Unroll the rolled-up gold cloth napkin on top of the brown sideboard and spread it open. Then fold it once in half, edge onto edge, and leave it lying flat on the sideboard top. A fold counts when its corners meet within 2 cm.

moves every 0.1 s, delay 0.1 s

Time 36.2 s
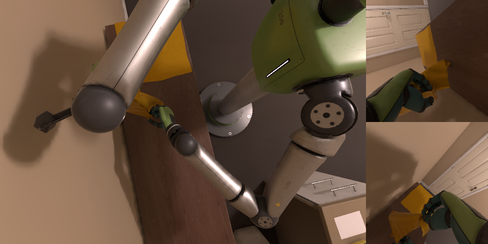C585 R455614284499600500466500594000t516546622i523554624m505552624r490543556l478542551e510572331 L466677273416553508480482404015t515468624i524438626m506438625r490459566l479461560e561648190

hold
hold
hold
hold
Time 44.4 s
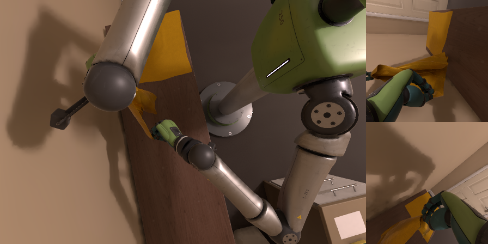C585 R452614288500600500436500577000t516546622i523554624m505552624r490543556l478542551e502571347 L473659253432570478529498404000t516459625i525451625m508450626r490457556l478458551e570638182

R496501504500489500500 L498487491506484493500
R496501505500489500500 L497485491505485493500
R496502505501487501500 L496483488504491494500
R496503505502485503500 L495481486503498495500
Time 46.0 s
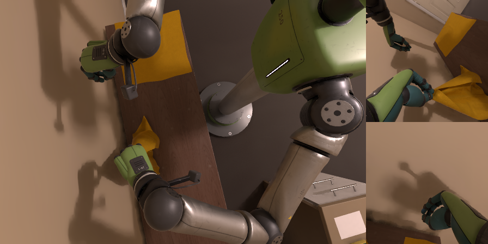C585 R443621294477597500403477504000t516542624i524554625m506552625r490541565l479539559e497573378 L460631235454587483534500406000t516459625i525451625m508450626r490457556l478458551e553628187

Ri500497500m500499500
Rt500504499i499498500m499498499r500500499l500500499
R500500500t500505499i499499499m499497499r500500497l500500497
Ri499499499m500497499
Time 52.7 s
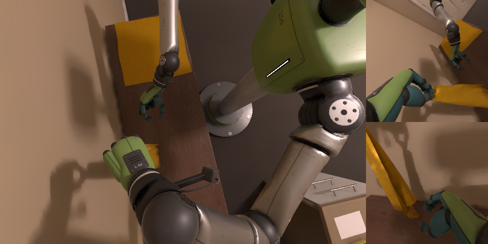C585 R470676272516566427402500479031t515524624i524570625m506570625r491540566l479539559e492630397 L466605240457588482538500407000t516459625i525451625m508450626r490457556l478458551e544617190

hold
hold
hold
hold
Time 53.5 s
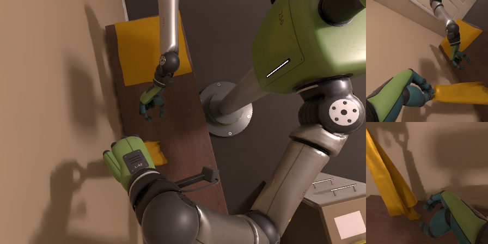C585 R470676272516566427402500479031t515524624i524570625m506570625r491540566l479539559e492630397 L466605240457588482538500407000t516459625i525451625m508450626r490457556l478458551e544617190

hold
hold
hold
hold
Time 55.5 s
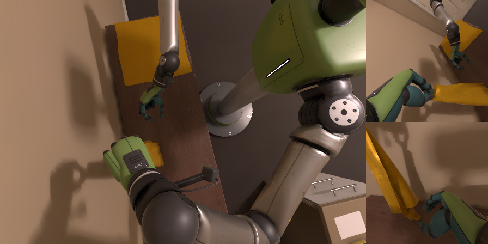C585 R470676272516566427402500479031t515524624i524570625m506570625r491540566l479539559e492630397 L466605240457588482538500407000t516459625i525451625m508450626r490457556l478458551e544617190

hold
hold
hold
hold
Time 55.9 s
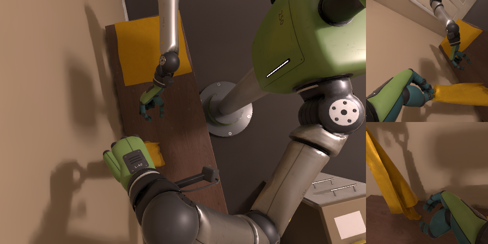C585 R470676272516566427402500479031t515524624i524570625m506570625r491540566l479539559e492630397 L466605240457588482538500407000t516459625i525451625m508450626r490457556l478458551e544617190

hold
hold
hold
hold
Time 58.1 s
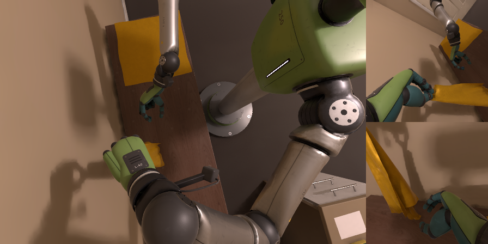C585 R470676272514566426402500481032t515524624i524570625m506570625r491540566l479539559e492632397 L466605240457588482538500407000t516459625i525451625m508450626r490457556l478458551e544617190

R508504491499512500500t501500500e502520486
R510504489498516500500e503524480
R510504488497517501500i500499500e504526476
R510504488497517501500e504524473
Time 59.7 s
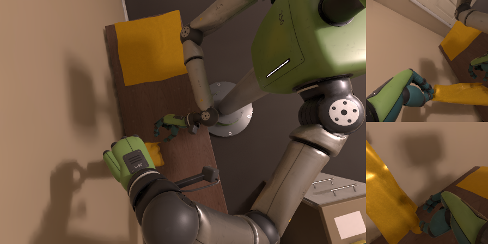C585 R476684251448557437423500564028t515525624i524569625m506569625r491540566l479539559e509664349 L466605240457588482538500407000t516459625i525451625m508450626r490457556l478458551e544617190

hold
hold
hold
hold
hold
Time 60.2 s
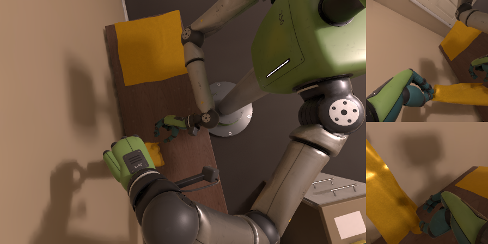C585 R476684252448557437423500564029t515525624i524569625m506569625r491540566l479539559e509664349 L466605240457588482538500407000t516459625i525451625m508450626r490457556l478458551e544617190

hold
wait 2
R498502497
R497503494t500504500i500498500m500498500
R496505491t500501500
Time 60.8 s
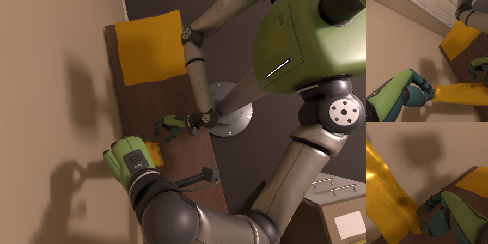C585 R475684251448557437423500564028t515525624i524569625m506569625r491540566l479539559e509663348 L466605240457588482538500407000t516459625i525451625m508450626r490457556l478458551e544617190

R494506490t500502500i500499500
R492506490t500508498i500496499m500496498r500501498l500500499
R492506491t500501500i500499500m500499500r499500500l500500501
R494505493t500504499i500498499m500498499r500500499l500500499
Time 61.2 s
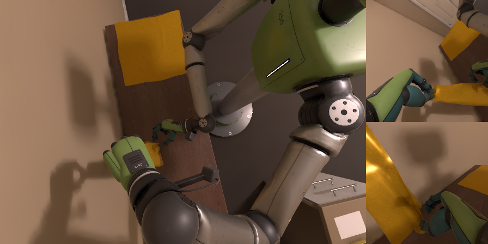C585 R472687246448557437423500564018t515531623i524565625m506565624r490540565l479539559e510663344 L466605240457588482538500407000t516459625i525451625m508450626r490457556l478458551e544617190

R496504495t500497501i500500501m500501501r500500501l500500501
R498502498t500502500i500499500m500499500l500500499
Rt500507498i499497499m500497499r500501498l500500498
R500500500t500500501i500499500m500500501r500500501l501500500
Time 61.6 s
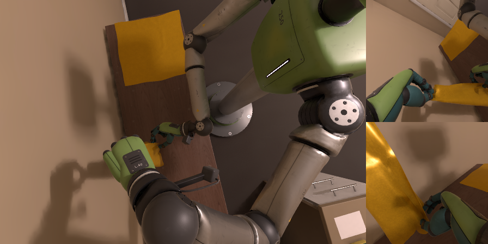C585 R471688245448557437423500564019t515531623i524565625m506565625r490540565l479539559e511663343 L466605240457588482538500407000t516459625i525451625m508450626r490457556l478458551e544617190

Rt500504500i500498500m500498500r500500499l501500500
Rt500499502i501498501m500498501r500500502l500500502
Rt500502501i500497501m500496501
Rt500502501i500496501m500496501
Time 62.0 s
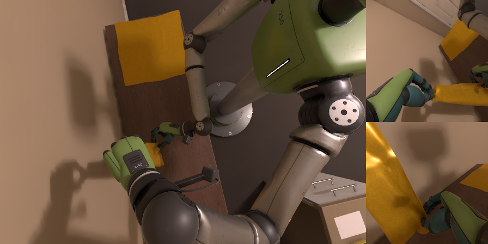C585 R470688245448557437423500564013t515534624i524562625m506562625r490540566l479539560e511663343 L466605240457588482538500407000t516459625i525451625m508450626r490457556l478458551e544617190

Rt500504500i500495500m500495500
Rt500505500i500493500m500494500
Rt500505500i500493500m500494500
Rt500505500i500494500m500494500
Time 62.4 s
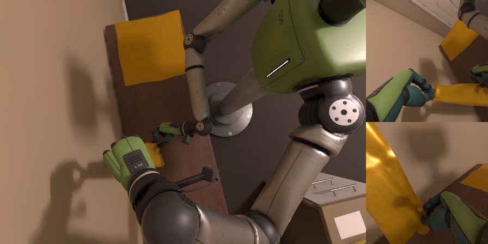C585 R471688245448557437423500564001t515539625i524555626m506555626r490541566l479539560e511663343 L466605240457588482538500407000t516459625i525451625m508450626r490457556l478458551e544617190

Rt500505500i500493499m500494500
Rt500506499i500494498m500494499
Rt500506499m500494499
Rt500506498i499496499m500496498
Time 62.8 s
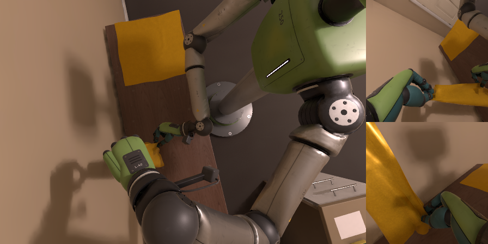C585 R471688245448557437423500564000t515539626i525549625m507550627r490541566l479539560e511663343 L466605240457588482538500407000t516459625i525451625m508450626r490457556l478458551e544617190

Rt501515495i497493498m499493496r500500498l500500498
Rt502523491i496490496m498489494r500500497l501500497
Rt502525490i496488495m498488493
Rr500500497l501501497
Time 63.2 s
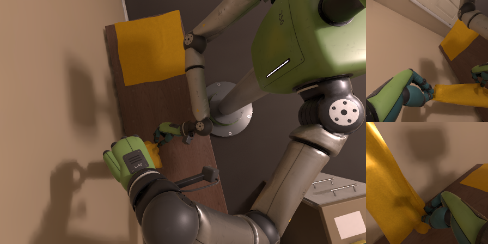C585 R471688245448557437423500564000t515541625i526548625m505548626r490540563l479539557e511663343 L466605240457588482538500407000t516459625i525451625m508450626r490457556l478458551e544617190

Rr500500497
Ri494491496l500500498
Rr500500497l500500498
Ri495490496l500500498
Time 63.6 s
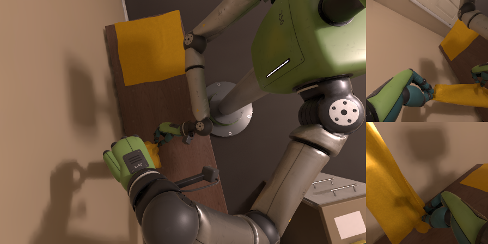C585 R471688245448557437423500564000t514542625i524549625m505549626r491540560l479540555e511663343 L466605240457588482538500407000t516459625i525451625m508450626r490457556l478458551e544617190

Rr500500497l500501498
Rl500501498
Rr499501498l500501498
hold
Rl500501499
Rr500501499
hold
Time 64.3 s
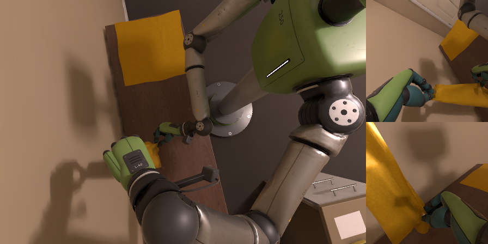C585 R471688245448557437423500564000t514542625i526549625m505549626r490542556l478542551e511663343 L466605240457588482538500407000t516459625i525451625m508450626r490457556l478458551e544617190

R499499502r500502499
R497496510503498500500 L500501498
R494493521506495501500e485493522 L500503495500501500500
R491490531509493501500e480490533 L499504492
R490489536511492501500e480488538 L498505491500501500500
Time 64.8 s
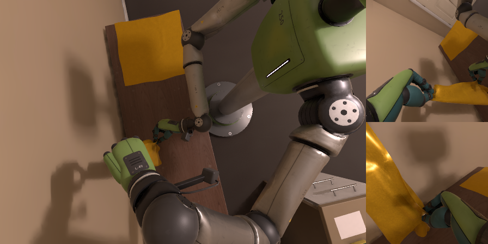C585 R469686251450561438420495560000t514542625i526549625m505549626r490543556l478542551e505661352 L465606239456588482537500407000t516459625i525451625m508450626r490457556l478458551e545617189

R490487538512491502500e480486541 L499506491500501500500
R489486537511491502500e482483540 L499506491500502500500
R488484535511491501500e484480539 L498506491
R487481533512491501500e486478537 L497507490500501500500
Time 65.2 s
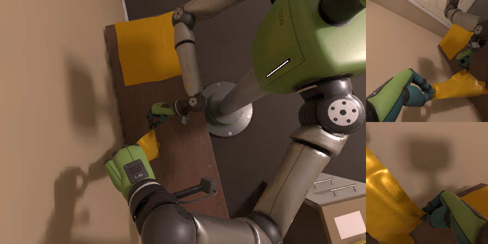C585 R465681268457570443413484547000t515542625i526549625m505549626r490543556l478542551e498653370 L465609234456588483535500406000t516459625i525451625m508450626r490457556l478458551e547619188

R486478530511491502500e488476534 L497507491500502500500
R485475529510492502500e489473533 L497506491500502500500
R484473528510492501500 L496507491500502500500
R484472526511492501500 L496508491
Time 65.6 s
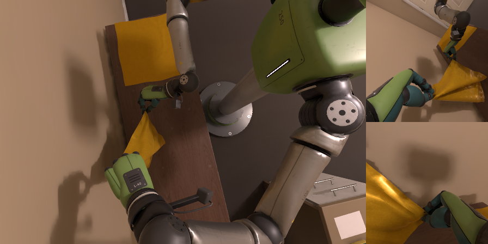C585 R459671282462578450408476531000t515542625i526549625m505549626r490543556l478542551e493642385 L463612231456588485533500406000t516459625i525451625m508450626r490457556l478458551e549620187

R484471523511492501500 L496508492500502500500
R483469522510492501500e496469524 L495507493
R483468520510492501500e497468521 L494508493500501500500
R484466516509493502500e498470517 L494509494500501500500
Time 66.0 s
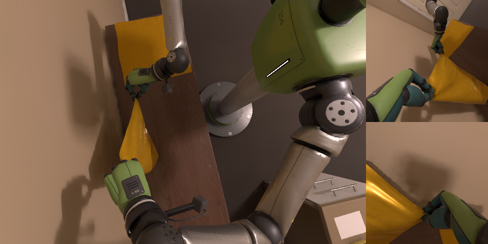C585 R451658292467585459406470515000t515542625i526549625m505549626r490543556l478542551e491629396 L461615227455588486531500405000t516459625i525451625m508450626r490457556l478458551e549622187

R485464512508493502500e498471511 L494508494
R484462509508494501500e499471508 L493508495
R484462508508494501500e499472504 L493508496
R485461507508494501500e500472503 L492508496
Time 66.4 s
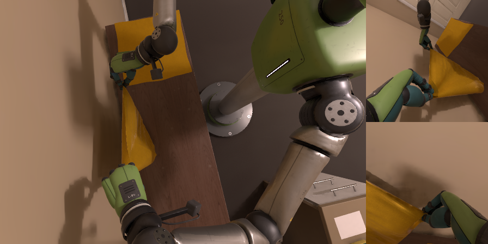C585 R445642298469589467406467502000t515542625i526549625m505549626r490543556l478542551e491616399 L458619225455588486530500405000t516459625i525451625m508450626r490457556l478458551e549623188

R485462506508494501500e500473501 L492508496
R486464505508494501500 L493508496
R489471504506495501500 L495507497
R492480503504497501500 L497504498
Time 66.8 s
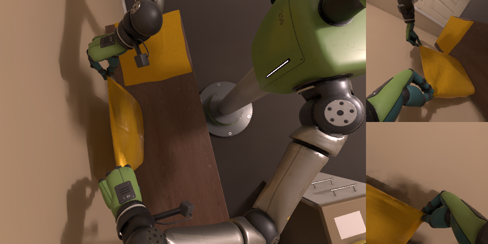C585 R438627301470592475406467489000t515542625i526549625m505549626r490543556l478542551e491606399 L455622223455588486530500405000t516459625i525451625m508450626r490457556l478458551e548624188

R496491502 L498501499
hold
L500500500
hold
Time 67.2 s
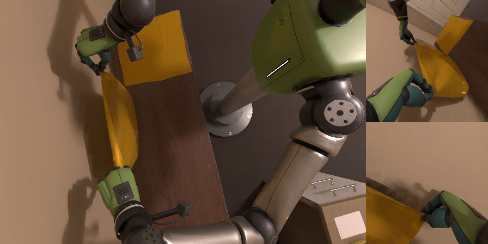C585 R437623301470593477407466487000t515542625i526549625m505549626r490543556l478542551e491605399 L454623223455588486530500405000t516459625i525451625m508450626r490457556l478458551e548624189

hold
hold
hold
hold
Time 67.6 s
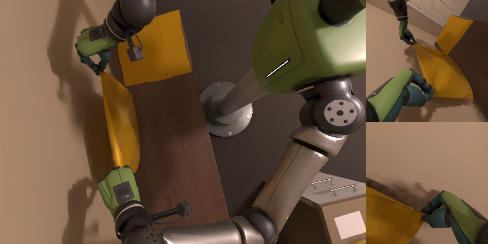C585 R437623301470592477407466487000t515542625i526549625m505549626r490543556l478542551e491605399 L454623223455588486530500405000t516459625i525451625m508450626r490457556l478458551e548625188

hold
hold
hold
hold
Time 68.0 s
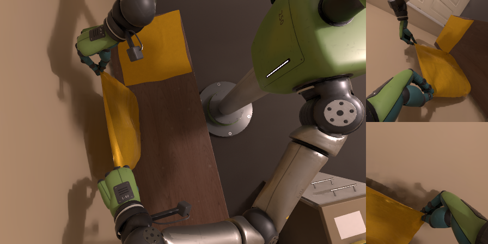C585 R437623301470592477407466487000t515542625i526549625m505549626r490543556l478542551e491605399 L454623223455588486530500405000t516459625i525451625m508450626r490457556l478458551e548625188

hold
hold
hold
hold
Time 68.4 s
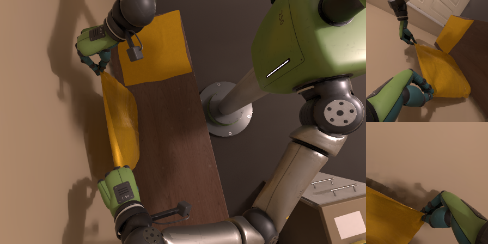C585 R437623301470592477407466487000t515542625i526549625m505549626r490543556l478542551e491605399 L454623223455588486530500405000t516459625i525451625m508450626r490457556l478458551e548625188

hold
hold
hold
hold
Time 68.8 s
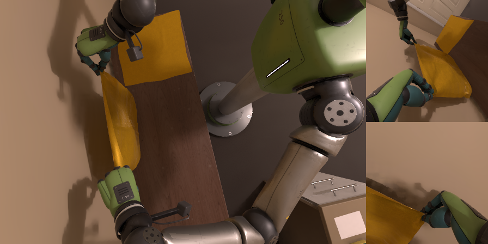C585 R437623301470592477407466487000t515542625i526549625m505549626r490543556l478542551e491605399 L454623223455588486530500405000t516459625i525451625m508450626r490457556l478458551e548625188

hold
hold
hold
hold
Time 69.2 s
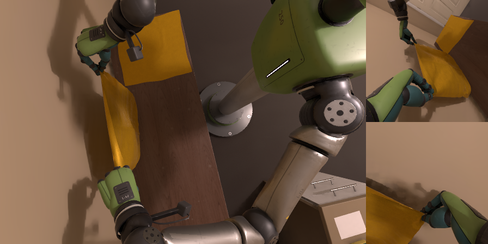C585 R437623301470592477407466487000t515542625i526549625m505549626r490543556l478542551e491605399 L454623223455588486530500405000t516459625i525451625m508450626r490457556l478458551e548625188

hold
hold
hold
hold
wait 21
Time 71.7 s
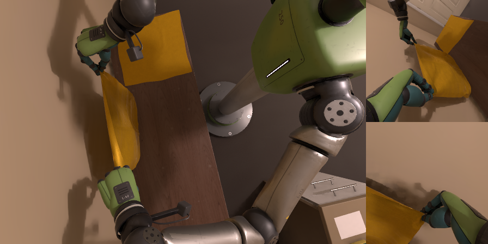C585 R437623301470592477407466487000t515542625i526549625m505549626r490543556l478542551e491605399 L454623223455588486530500405000t516459625i525451625m508450626r490457556l478458551e548625188

hold
hold
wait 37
R497502500500500501500 L497502498503502501500
R494504499499500503500 L494504497508504502500
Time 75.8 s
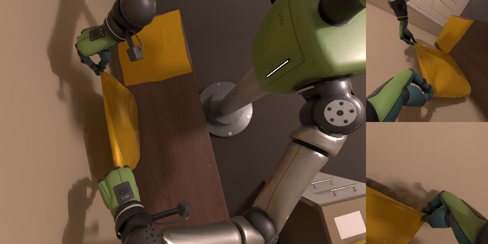C585 R437623301469592477407466487000t515542625i526549625m505549626r490543556l478542551e491605399 L454623223454588488529502404000t516459625i525451625m508450626r490457556l478458551e548625189

R491506498499500504500 L491507495512506503500
R490508497499500505500 L490508495514507504500
R491509497499501505500 L490508495515508504500
R492509498499501506500 L492509495515508504500
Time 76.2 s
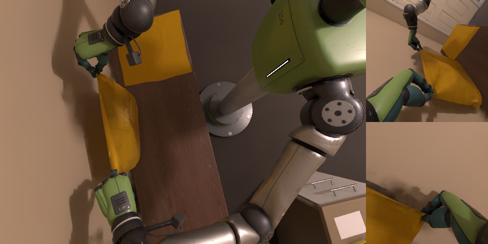C585 R432626300463590476409459488000t515542625i526549625m505549626r490543556l478542551e491608399 L449626222450586511518523404000t516459625i525451625m508450626r490457556l478458551e547630190

R496510499499500506500 L495512496516508504500
R501512500499499504500e501507504 L500513498515508504500
R509515502499498503500e502507508 L508516500515508504500
R516518503499498503500e503510511 L516519501515508503500
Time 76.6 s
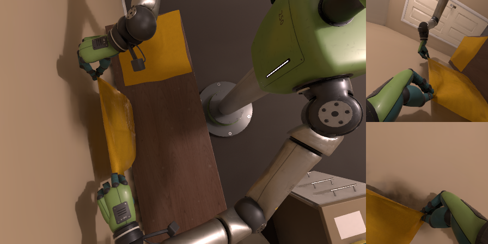C585 R433632300457587474413453488000t515542625i526549625m505549626r490543556l478542551e491612401 L449632222448577537505546411000t516459625i525451625m508450626r490457556l478458551e547638192

R521520504499497502500 L521521502514508503500
R522521506500497502500 L522522503512507503500e521521498
R524524506500496502500 L524524505507505503500
R525525506500495502500 L525525506501503502500
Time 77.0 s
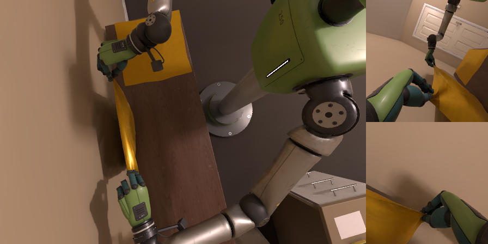C585 R444642302455585471415449483000t515542625i526549625m505549626r490543556l478542551e493618406 L461642224450567554494560420000t516459625i525451625m508451626r490457556l478458551e556648191

R526526506500494502500 L526526507499502502500
R525526506501494502500e508513514 L525525506499502502500
R525526506501495501500e508512514 L525525505498502501500
R525526506500495501500e509515513 L525525506498502501500
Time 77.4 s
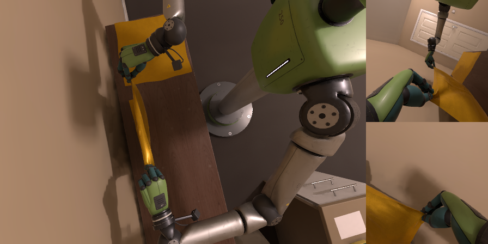C585 R455653305456584468419447476000t515542625i526549625m505549626r490543556l478542551e497625413 L472654226449567554490558419000t516459625i525451625m508451626r490457556l478458551e569653189

R526526506500495502500e510516513 L526526507499503502500
R525526506500495502500e510516513 L525526506499503502500
R525527506500494502500e511516513 L525526505498502502500
R525526507500494502500 L525525506499502502500
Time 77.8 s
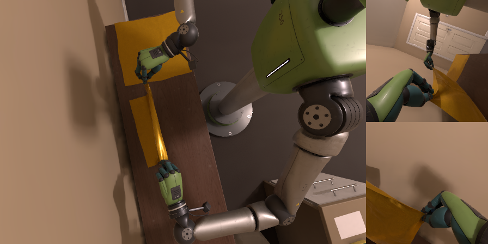C585 R465663307456582464422445470000t515542625i526549625m505549626r490543556l478542551e502632418 L482664229449567554486556418000t516459625i525451625m508451626r490457556l478458551e582656188

R525526506501495501500 L525525506499502501500
R525526506501495501500 L525526506498502501500e525500499
R525526506500494502500 L525526506498503502500e524499500
R525526507500495502500 L526525506499503502500e523501502
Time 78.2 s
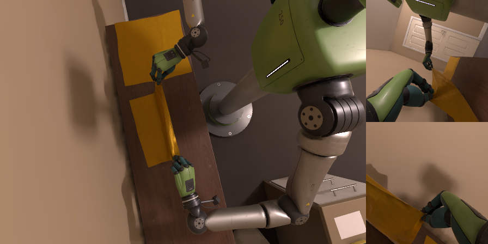C585 R478676310456581461427443463000t515542625i526549625m505549626r490543556l478542551e507639423 L495676232448566555481553418000t516459625i525451625m508451626r490457556l478458551e593657188

R525526506500495502500 L525525506499502501500e523502503
R525527506500494502500 L525526506499502501500e522502504
R525526506500494501500 L525526506499502502500e521502504
R525526506500495501500 L525525506498502502500
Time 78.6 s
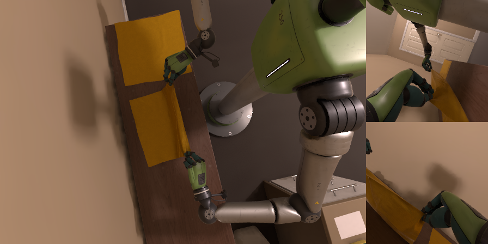C585 R489687312458580457432441457000t515542625i526549625m505549626r490543556l478542551e514646428 L506688234448565555478552417000t516459625i525451625m508451626r490457556l478458551e603658189

R525526506500495502500 L525526505498502502500
R525526506500494502500e513511507 L525526506499503502500
R524526506500495502500e512509506 L525525506499503501500
R525526507500495502500e513511506 L526525506498502501500
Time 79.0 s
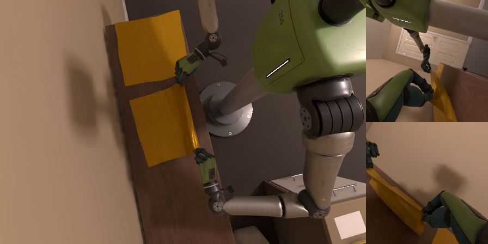C585 R499697315459579454436439453000t515542625i526549625m505549626r490543556l478542551e520651430 L516697236448565555474550417000t516459625i525451625m508451626r490457556l478458551e612659192

R527525507499495502500e515512506 L527525506498502502500
R527525507498495502500e515512505 L527524506499502502500
R526524506498496502500e514512504 L526523506499502501500
R526524507498496502500e514511503 L527523506498502501500
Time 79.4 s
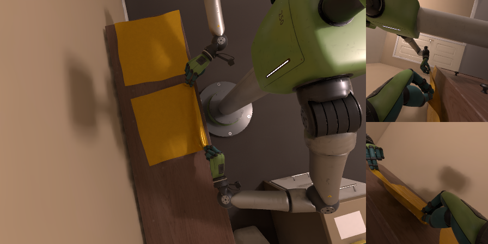C585 R511708317459576450442436450000t515542625i526549625m505549626r490543556l478542551e527657433 L528708239448565555471547417000t516459625i525451625m508451626r490457556l478458551e621660196

R521519505498496502500e510508502 L521518505498502501500
R515514504e507506501 L515513503499502501500
R508507502499499500500e503503500 L508508502
hold
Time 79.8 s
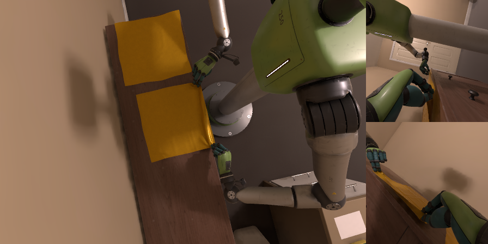C585 R518714319460574446445434449000t515542625i526549625m505549626r490543556l478542551e530659433 L535714240448565555468545417000t516459625i525451625m508451625r490457556l478458551e625660198

hold
hold
R502502501 L502501500
R504504502 L505503501
R507505503 L508505501
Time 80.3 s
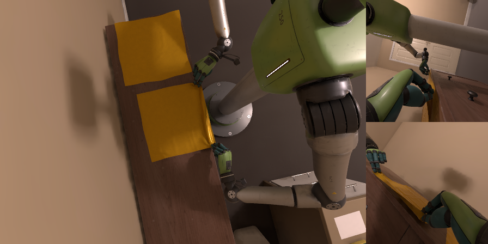C585 R518715319460574446445434449000t515542625i526549625m505549626r490543556l478542551e530660433 L536715240448565555468545417000t516459625i525451625m508451625r490457556l478458551e626660198

R510506504 L510506501
R510507505 L510506502
R509507505 L510506502
R507505503 L508505501
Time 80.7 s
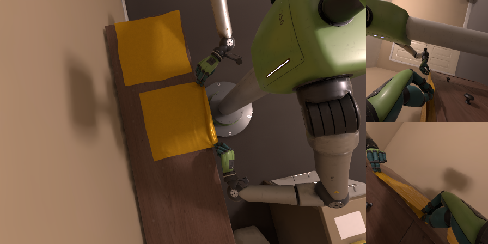C585 R523718321460574446445434449000t515542625i526549625m505549626r490543556l478542551e533661434 L540718241448565555468545417000t516459625i525451625m508451625r490457556l478458551e629660200

R506504502 L506504501
hold
hold
hold
